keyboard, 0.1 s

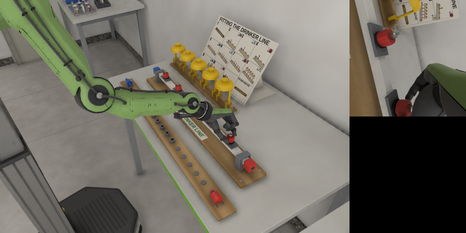R 150 686 714, 45 80 -39, 65 0 76, 19, tips 15 23 125, 15 70 125, 6 43 74, -10 40 66. Base. Camera 786, -4 63 77, 100 7 0

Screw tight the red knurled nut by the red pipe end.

> x5 thumb 0 6 0 index 0 -3 0
